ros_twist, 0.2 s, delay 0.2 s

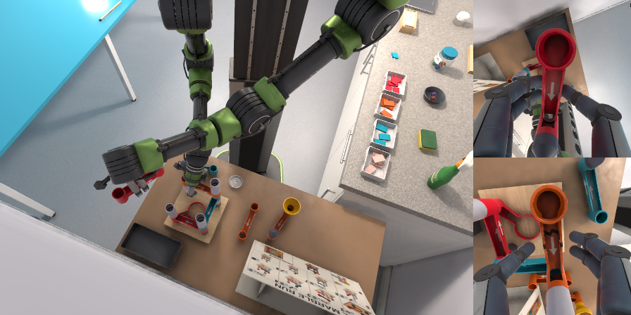R 315 -230 969, -5 2 -100, -93 35 5, 49, tips 0 -34 146, 12 32 147, -12 32 147. L 422 -381 1236, 4 3 -100, -71 -70 -6, 21, tips 0 19 144, 12 -19 146, -12 -19 146. Base. Camera 736 -95 2065, -45 1 -89, -3 100 3

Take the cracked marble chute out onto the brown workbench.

right_twist: {linear: {x: 0.000, y: -0.001, z: -0.012}, angular: {x: -0.02, y: 0.02, z: 0.00}}
right_gripper: {position: 0.037}
right_thumb: {thumb_x: 0.000, thumb_y: 0.041, thumb_z: 0.000}
right_index: {index_x: 0.000, index_y: -0.045, index_z: 0.000}
right_middle: {middle_x: 0.000, middle_y: -0.045, middle_z: 0.000}
left_twist: {linear: {x: 0.000, y: 0.000, z: 0.000}, angular: {x: 0.00, y: 0.00, z: 0.00}}
left_gripper: {position: 0.006}
left_thumb: {thumb_x: 0.000, thumb_y: 0.000, thumb_z: 0.000}
left_index: {index_x: 0.000, index_y: 0.000, index_z: 0.000}
left_middle: {middle_x: 0.000, middle_y: 0.000, middle_z: 0.000}
cmd_vel: {linear: {x: 0.000, y: 0.000}, angular: {z: 0.00}}
